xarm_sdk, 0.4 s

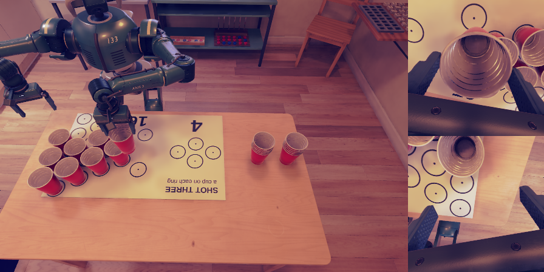R 378 -237 251, 0 0 -100, 34 -94 0, 110. L 493 133 267, 0 0 -100, 9 -100 0, 90. Base. Camera 1020 452 975, -58 0 -81, -1 100 1
right.set_servo_cartesian([377.7, -237.0, 251.2, -179.8, -0.1, 19.9])
right.set_gripper_position(850)
left.set_servo_cartesian([493.4, 133.0, 266.6, 180.0, 0.0, 5.4])
left.set_gripper_position(692)
base.move(0.0, 0.0, 0.0)

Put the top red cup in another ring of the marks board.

right.set_servo_cartesian([377.7, -237.0, 251.5, -179.8, -0.1, 19.9])
left.set_servo_cartesian([519.3, 149.3, 253.5, 180.0, 0.2, 13.4])
left.set_gripper_position(686)
